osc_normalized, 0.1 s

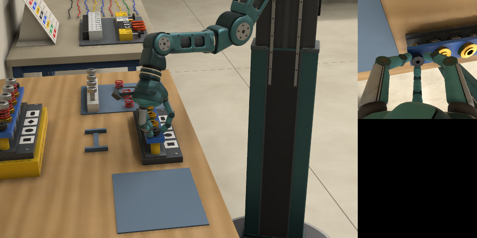R 448 -335 946, -15 4 -99, -95 26 15, 31, tips 0 -23 152, 21 12 152, -21 12 153. Base. Camera 1895 69 1627, -89 -20 -40, -22 98 -1

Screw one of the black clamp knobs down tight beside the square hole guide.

[-0.001, 0.000, 0.030, -0.013, -0.056, -0.004, 0.44, 0.000, -0.033, 0.005, 0.015, 0.008, 0.005, -0.029, 0.021, -0.001, 0.000, 0.000, 0.000]
